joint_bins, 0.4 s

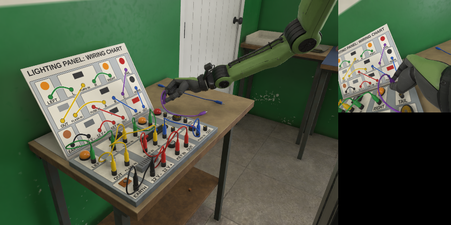R joints -10 27 68 8 97, 481 -371 917, 72 48 -51, 57 -82 4, 1, tips 15 35 124, 16 58 125, 6 46 62, -10 44 55. Torso joints 923. Camera 473 528 1332, 0 -88 -47, -100 0 1

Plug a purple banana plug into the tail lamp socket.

130 125 126 121 126 0 128 128 128 128 128 128 128 128 128 128 128 128 128
